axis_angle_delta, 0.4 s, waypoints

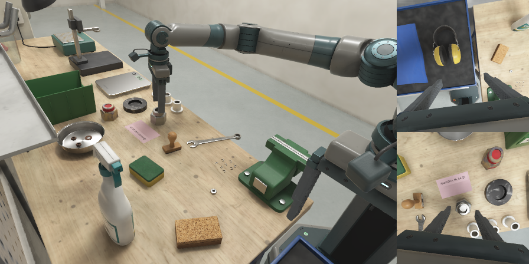R 484 -766 83, 0 0 -100, -34 -94 0, 74. L 631 -63 253, 0 0 -100, 0 -100 0, 128. Camera 937 -60 597, -55 -58 -61, -76 64 8

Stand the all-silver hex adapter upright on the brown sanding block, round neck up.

right position: 0.0 0.0 -5.9; rotation: 0.12 0.14 -0.98 0.5
left position: 0.0 0.0 0.0; rotation: -0.70 -0.71 -0.06 0.1
